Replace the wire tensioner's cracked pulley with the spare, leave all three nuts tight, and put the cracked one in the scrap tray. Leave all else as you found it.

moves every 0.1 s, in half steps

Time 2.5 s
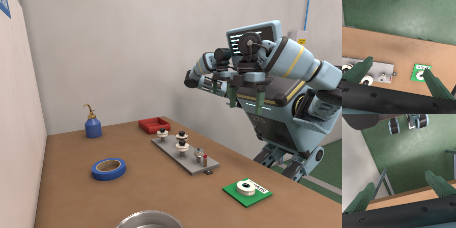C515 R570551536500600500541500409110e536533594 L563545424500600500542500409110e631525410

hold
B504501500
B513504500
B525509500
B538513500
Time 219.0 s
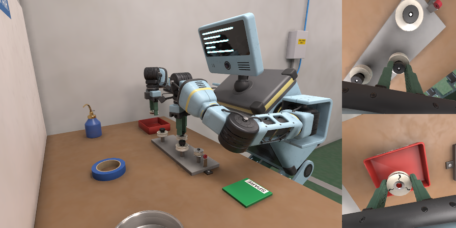C515 R476573524501600499542499409048e501544593 L510577455500600501555500583033e550555397

hold
hold
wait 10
L500500500500486500500
L500500500500462500500
L500500500500444500500
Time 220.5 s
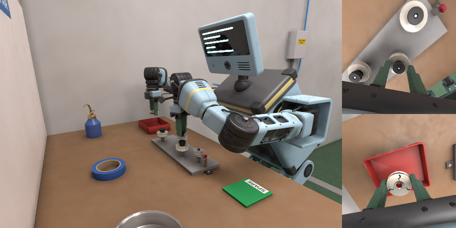C515 R476573524501600499542499409048e501544593 L510577455500600501543500590037e550555397

L500500500500440500500
L500500500500440500500
L500500500500440500500
L500500500500440500500
L500500500502440499500
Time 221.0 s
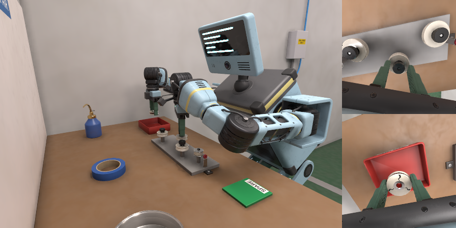C515 R476573524501600499542499409048e501544593 L510577455500600500487499599037e550555397

L500500500502440499500
L500500500499438498500
L502500499499440498500
L500500500500440500500
L500500500500440500500
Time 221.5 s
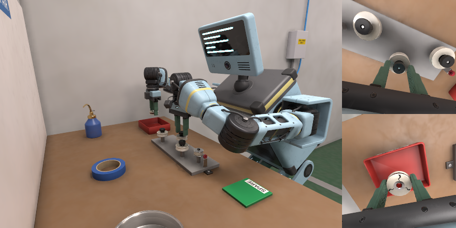C515 R476573524501600499542499409048e501544593 L510577455500600501439500579037e550555397

L500500500500440500500
L501500502500440500500
L500500500500440500500
L500500500500440500500
L500500500500438500500
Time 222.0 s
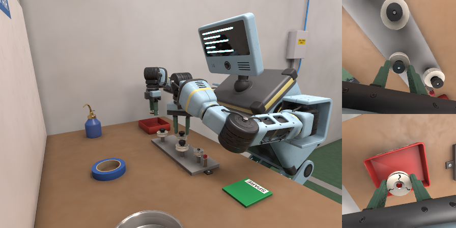C515 R476573524501600499542499409048e501544593 L510577455500600501404499527037e550555397

L500500500502438499500
L500500500502440499500
L499500498499440498500
L500500500499440498500
L500500500500440500500
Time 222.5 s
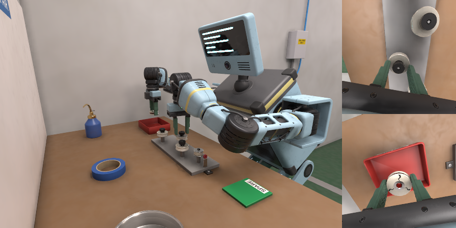C515 R476573524501600499542499409048e501544593 L510577455500600501405500469037e550555398

L502500499500440500500
L502500499500440500500
L500500500500440500500
L498500501500440500500
L501500502500454500500
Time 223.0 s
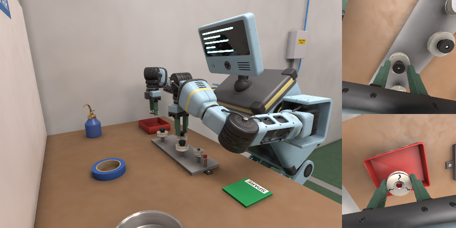C515 R476573524501600499542499409048e501544593 L510577455500600500437500422037e550555398

L500498500500478500500
hold
L500500500
hold
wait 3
L500500500500500500496
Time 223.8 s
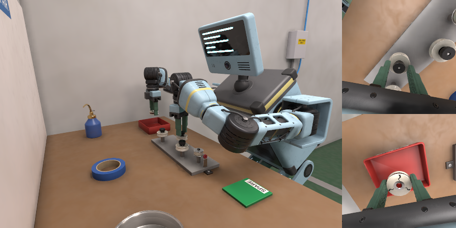C515 R476573524501600499542499409048e501544593 L510577455500600500445500417037e550555398

hold
L500500500500500500496
hold
L500500500500500500496
hold
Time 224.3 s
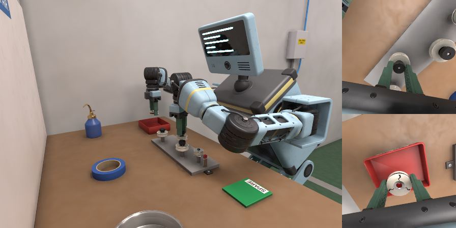C515 R476573524501600499542499409048e501544593 L510577455500600500445500417026e550555398

L500500500500500500496
hold
L500500500500500500496
hold
L500500500500500500496
L500500500500500500505
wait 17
L500500500500506500500
L500500500500520500500
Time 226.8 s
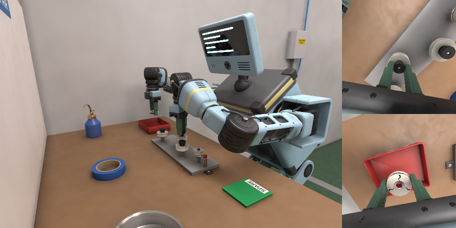C515 R476573524501600499542499409048e501544593 L510577455500600500442500419023e550555398

L500500500500528500500
L500500500500530500500
L500500500500530500500
L500500500500530500500
L500500500500530500500
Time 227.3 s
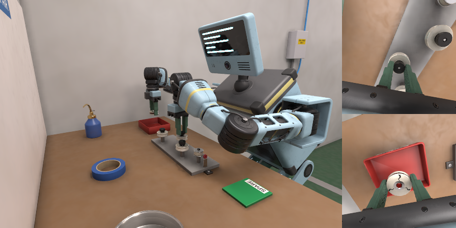C515 R476572524501600499542499409048e501544593 L510577455500600501421500439023e550556398

L500500500500530500500
L500500500500530500500
L500500500500530500500
L500500500500530500500
L500500500500530500500
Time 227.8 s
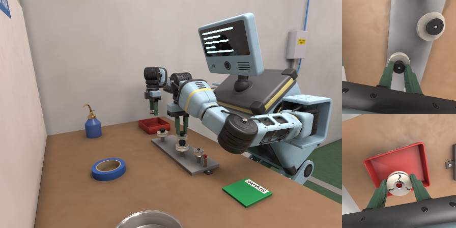C515 R476572524501600499542499409048e501544593 L510577455500600501407500464023e550556398

L500500500500530500500
L500500500500530500500
L500500500500530500500
L500500500500530500500
L500500500500530500500
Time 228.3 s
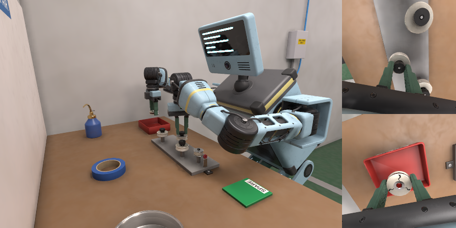C515 R476573524501600499542499409048e501544593 L510577455500600501401500490023e550556398

L500500500500530500500
L500500500500524500500
hold
hold
hold
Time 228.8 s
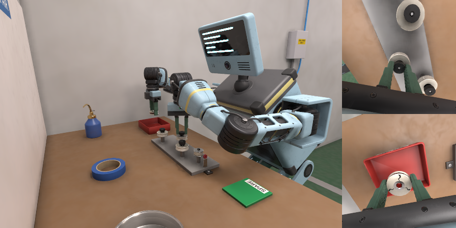C515 R476573524501600499542499409048e501544593 L510577455500600501400500506023e550556398

L500500500500516500500
L500500500501546502500
L500500500501566502500
L500500500500572500500
L500500500500572500500
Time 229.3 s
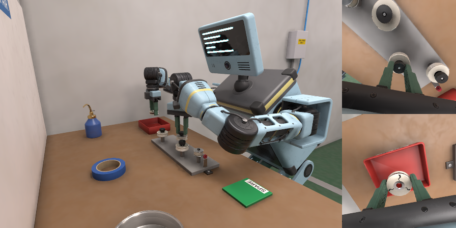C515 R476572524501600499542499409048e501544593 L510577455500600501416500554023e550556398

L500500500501574502500
L500500500501574502500
L500500500498574501500
L500500500499572503500
L500500500501572502500
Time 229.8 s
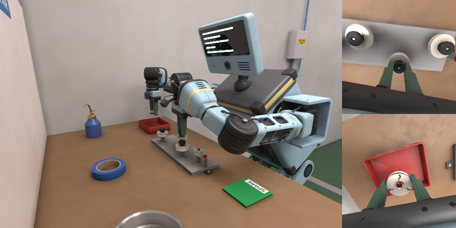C515 R476572524501600499542499409048e501544593 L511577455500600500470499596023e550556398

L500500500500572500500
L500500500500572500500
L500500500500574500500
L500500500500574500500
L500500500500572500500
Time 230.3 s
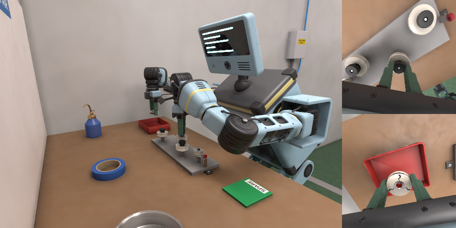C515 R476573524501600499542499409048e501544593 L511577455500600500539500592023e550556398

L500500500500556500500
L500500500500528500500
hold
hold
L500500500500500500515
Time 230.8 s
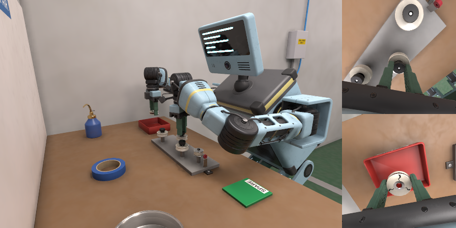C515 R476573524501600499542499409048e501544593 L511577455500600500555500583023e550556398

L500500500500500500514
hold
hold
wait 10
L500500500500486500500
L500500500500462500500
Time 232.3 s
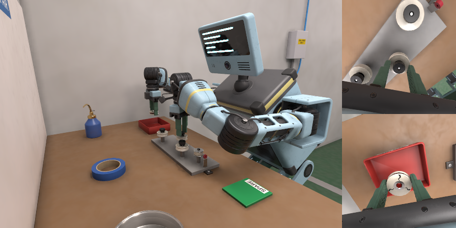C515 R476573524501600499542499409048e501544593 L511577455500600500554500584037e550556398

L500500500500444500500
L500500500500440500500
L500500500500440500500
L500500500500440500500
L500500500500440500500
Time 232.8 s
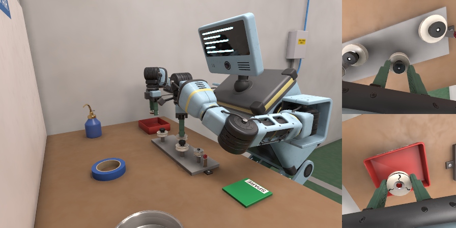C515 R476573524501600499542499409048e501544593 L510577455500600501499499600037e550556398

L500500500502440499500
L500500500502440499500
L500500500499438498500
L500500500499440498500
L500500500500440500500
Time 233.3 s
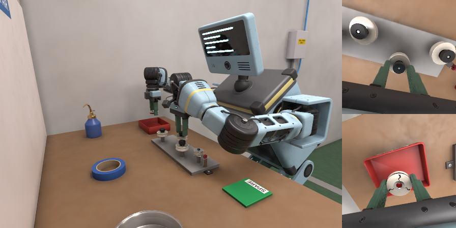C515 R476573524501600499542499409048e501544593 L510577455501600501444500583037e550556398

L500500500500440500500
L500500500500440500500
L501500502500440500500
L500500500500440500500
L500500500500440500500
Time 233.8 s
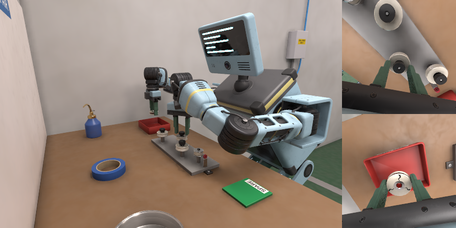C515 R476573524501600499542499409048e501544593 L510577455500600501408499538037e550556398

L500500500500440500500
L500500500502438499500
L500500500502438499500
L500500500499440498500
L500500500499440498500
